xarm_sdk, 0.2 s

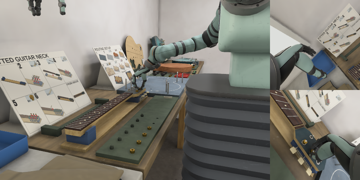R 440 -325 58, -2 1 -100, 98 20 -1, 5, tips 11 29 104, 20 47 105, 5 47 104. L 502 252 389, 0 0 -100, -100 0 0, 70, tips 12 2 105, 18 -80 105, 3 -81 105. Base. Camera 77 774 329, 32 -92 -24, -94 -33 0
right.set_servo_cartesian([439.8, -324.6, 57.7, -179.2, -0.6, 101.7])
right.set_gripper_position(58)
right.move_thumb(11.3, 29.1, 103.6)
right.move_index(19.9, 47.3, 104.5)
right.move_middle(4.7, 47.0, 104.4)
left.set_servo_cartesian([501.9, 252.4, 389.2, -179.8, 0.0, -90.2])
left.set_gripper_position(736)
left.move_thumb(12.2, 2.0, 104.8)
left.move_index(17.5, -80.2, 105.3)
left.move_middle(3.4, -80.6, 105.4)
base.move(0.0, 0.0, 0.0)

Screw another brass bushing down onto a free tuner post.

right.set_servo_cartesian([439.9, -324.6, 57.3, -180.0, -0.1, 75.2])
right.set_gripper_position(0)
right.move_thumb(14.1, 36.8, 101.2)
right.move_index(19.2, 43.9, 103.4)
right.move_middle(4.6, 43.4, 103.0)
left.set_servo_cartesian([501.1, 253.0, 389.5, -179.8, -0.1, -90.2])
left.move_thumb(12.3, 2.0, 104.8)
left.move_index(17.5, -80.3, 105.3)
left.move_middle(3.4, -80.8, 105.4)
base.move(0.0, 0.1, 0.0)
